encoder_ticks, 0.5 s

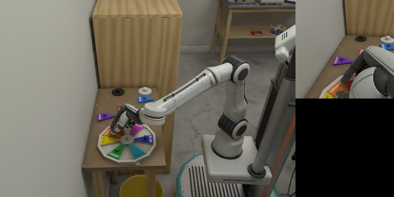R joints -34 7 99 -79 85 125, 653 155 49, 63 6 -78, 9 -100 -1, 8, tips 21 45 177, 22 88 179, 9 60 103, -14 56 92, -30 55 84. Torso joints 200. Camera 457 1069 881, 3 -81 -58, -100 -4 0
1663,2124,3179,1155,3011,3474,8,21,45,177,22,88,179,9,60,103,-14,56,92,-30,55,84,200

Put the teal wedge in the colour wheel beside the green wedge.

1666,2070,3194,1099,3238,3445,14,21,42,177,21,91,178,9,61,105,-14,57,93,-30,56,84,200
